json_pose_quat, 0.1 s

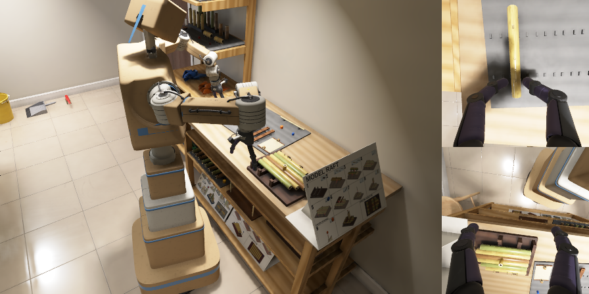R 316 -276 204, -4 -4 -100, -35 94 -3, 126, tips 0 -74 146, 0 74 147. L 438 455 75, 24 9 -97, 36 -93 0, 24, tips 0 21 146, 0 -20 147. Base. Camera -64 -1191 1010, 24 76 -60, 96 -29 1
{"right": {"position": [0.316, -0.276, 0.204], "rotation": [0.022, 0.178, -0.984, 0.018], "gripper": 0.126, "thumb": [0.000, -0.074, 0.146], "index": [0.000, 0.074, 0.147]}, "left": {"position": [0.438, 0.455, 0.075], "rotation": [0.025, -0.975, -0.181, -0.126], "gripper": 0.024, "thumb": [0.000, 0.021, 0.146], "index": [0.000, -0.020, 0.147]}, "base": [0.000, 0.000, 0.000]}

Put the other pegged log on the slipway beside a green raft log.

{"left": {"position": [0.438, 0.455, 0.051], "rotation": [0.024, -0.975, -0.181, -0.128], "gripper": 0.025, "index": [0.000, -0.021, 0.147]}}
